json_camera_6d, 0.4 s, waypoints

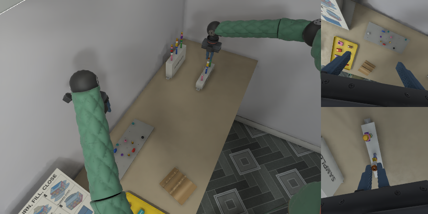R 315 -320 1418, 2 60 80, 88 37 -30, 14. L -230 55 844, 2 60 80, 33 -76 56, 110. Base. Camera 1123, -2 -60 -80
{"right": {"position": [0.315, -0.320, 1.418], "rotation": [0.474, -0.713, 0.518, 0.880, 0.367, -0.301], "gripper": 0.014}, "left": {"position": [-0.230, 0.055, 0.844], "rotation": [-0.943, -0.252, 0.219, 0.333, -0.756, 0.564], "gripper": 0.110}, "base": [0.000, 0.000, 0.000]}

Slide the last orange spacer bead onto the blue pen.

{"right": {"position": [0.314, -0.312, 1.423], "rotation": [0.474, -0.712, 0.518, 0.880, 0.366, -0.302], "gripper": 0.011}, "left": {"position": [-0.230, 0.055, 0.844], "rotation": [-0.943, -0.252, 0.219, 0.333, -0.756, 0.563], "gripper": 0.110}, "base": [0.000, 0.000, 0.000]}
